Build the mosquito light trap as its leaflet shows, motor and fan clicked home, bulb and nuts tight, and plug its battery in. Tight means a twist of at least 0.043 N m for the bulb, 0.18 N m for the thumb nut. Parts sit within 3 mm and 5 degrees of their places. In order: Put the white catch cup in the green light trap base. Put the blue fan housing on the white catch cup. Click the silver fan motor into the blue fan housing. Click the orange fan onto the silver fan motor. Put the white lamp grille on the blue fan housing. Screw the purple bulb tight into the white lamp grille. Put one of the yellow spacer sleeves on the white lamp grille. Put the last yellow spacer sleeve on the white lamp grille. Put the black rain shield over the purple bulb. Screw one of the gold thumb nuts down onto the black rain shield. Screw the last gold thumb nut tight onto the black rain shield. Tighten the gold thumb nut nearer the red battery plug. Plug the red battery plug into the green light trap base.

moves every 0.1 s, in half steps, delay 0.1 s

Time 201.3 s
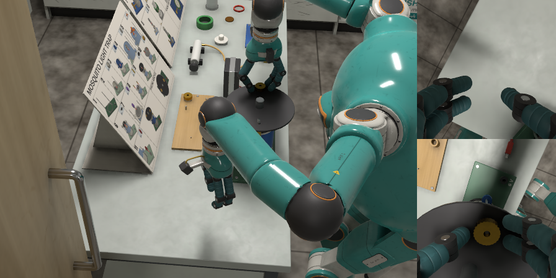C544 R533729542500600500591500540033t500474645i512524647m488524646e544685614 L504745465500600500460500592029t500524645i512477646m488477646e542682401

R501502499500396500500
R500500500500434500500
R500500500500474500500
hold
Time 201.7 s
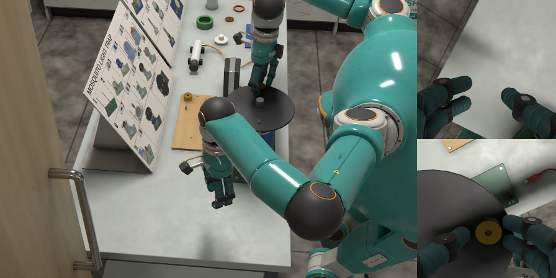C544 R533729541500600500544500590033t500474645i512524647m488524646e543688613 L504745465500600500460500592029t500524645i512477646m488477646e542682401

hold
R499502501500502500500t500503500i500496500m500496500
R497502503500504500500t500511500i500488500m500488500
Ri500488500
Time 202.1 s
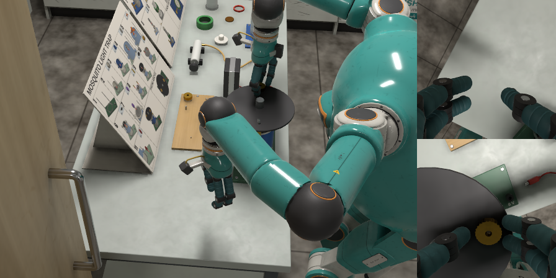C544 R533729541500600500543500590030t500476645i512523647m488523646e543688613 L504745465500600500460500592029t500524645i512477646m488477646e542682401

R499498499t500511500i500493500m500490500
R499498499500506500500t500501499i500498499m500499499
R500500500500520500500t500506497i500494497m500496497e504486502
R500500500500554500500t500508495i500491496m500493496
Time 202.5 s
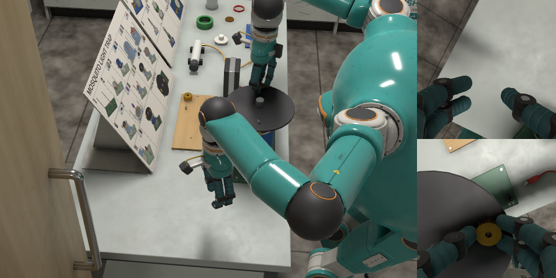C544 R533729542500600500547500588019t500482646i512518647m488517647e543688613 L504745465500600500460500592029t500524645i512477646m488477646e542682401

R499500501500588500500t500506497i500493497m500494497
R499498501500606500500t500508497i500492497m500493498
R499498501500612500500e510474505
R499498501500612500500t500510497i500492497m500492498
